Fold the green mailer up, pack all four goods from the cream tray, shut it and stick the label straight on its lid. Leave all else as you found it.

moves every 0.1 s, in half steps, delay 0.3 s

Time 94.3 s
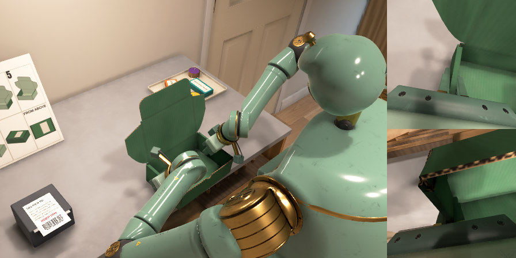C541 R523731486467588533429500429009e587642507 L484731448457581540570502571009e475693361

R500518498
R500524498
R500528498
R498530500
R498528500
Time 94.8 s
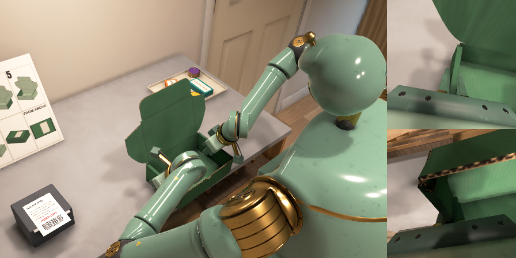C541 R523731486467588534429501429010e586642507 L484731448457581540570502571009e475693361

hold
R498526500
hold
hold
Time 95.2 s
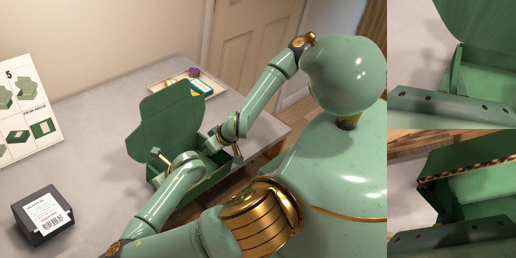C541 R524732486468589533429501429010e586642507 L484731448457581540570502571009e475693361

R496526500500500504515
R496526498502500504509
hold
hold
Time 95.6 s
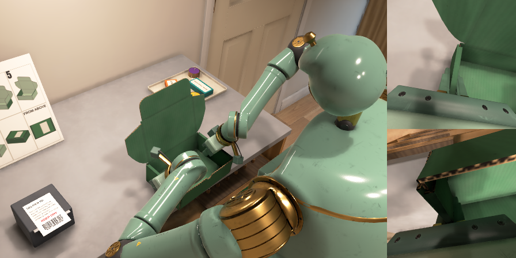C541 R524732486468589533429501429010e586642507 L484731448457581540570502571009e475693361

hold
hold
hold
R496508504 L500498502
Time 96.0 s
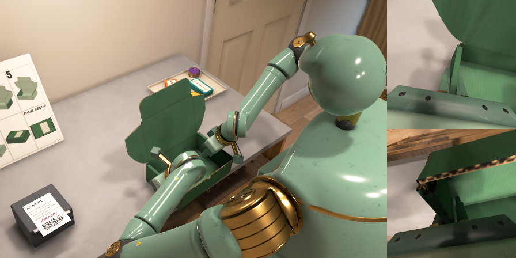C541 R523733485469590530430499429019e586642507 L484731448457581540570502571009e475693361

R498500504508502504482 L500496502
R496498502 L498494502
R496498502508502506500
hold
R494502500
